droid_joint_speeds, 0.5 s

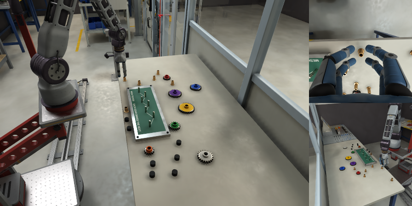R joints -25 24 130 0 26 -52, 645 174 908, 0 0 -100, 22 98 0, 25, tips 18 -21 147, 18 20 147, -18 20 147, -18 -20 147. Torso joints 430. Base. Camera 358 -970 1548, 33 73 -60, 91 -41 0

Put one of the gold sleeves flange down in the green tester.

[-0.01, 0.05, 0.00, -0.01, -0.05, 0.02, 0.80, 0.000, 0.000, 0.000, 0.000, 0.000, 0.000, 0.000, 0.000, 0.000, 0.000, 0.000, 0.000, 0.000, 0.000, 0.000, 0.000]
